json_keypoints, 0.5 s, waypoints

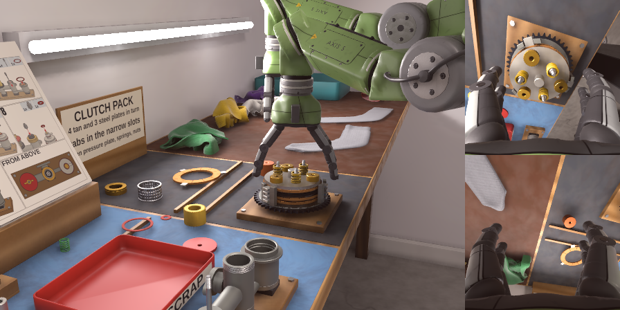R 455 -338 141, 1 0 -100, -12 99 0, 126, tips 18 -74 147, 18 74 147, -18 74 147, -18 -74 147. L 366 -58 86, -1 0 -100, -100 -10 1, 126, tips 18 74 147, 18 -74 147, -18 -74 146, -18 74 147. Base. Camera 247 833 391, 25 -92 -29, -96 -26 -1
{"right": {"points": [454.2, -337.9, 261.1, 463.8, -410.3, 141.1, 445.9, -265.3, 141.2], "thumb": [18.4, -73.8, 146.7], "index": [18.4, 73.7, 146.7], "middle": [-18.4, 73.7, 146.7], "ring": [-18.4, -73.7, 146.7]}, "left": {"points": [367.1, -57.8, 206.4, 293.6, -64.6, 86.9, 439.0, -50.6, 85.9], "thumb": [18.3, 73.6, 146.6], "index": [18.4, -73.7, 146.7], "middle": [-18.4, -74.1, 146.5], "ring": [-18.4, 74.1, 146.6]}, "base": [0.0, 0.0, 0.000]}

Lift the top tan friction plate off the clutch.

{"right": {"points": [454.4, -337.8, 261.0, 463.9, -410.2, 141.0, 446.1, -265.2, 141.0]}, "left": {"points": [366.4, -57.8, 185.9, 293.1, -64.9, 66.3, 438.6, -50.9, 65.6], "thumb": [18.3, 74.0, 146.2], "index": [18.4, -73.6, 146.8], "middle": [-18.4, -74.2, 146.1], "ring": [-18.4, 74.1, 146.2]}}
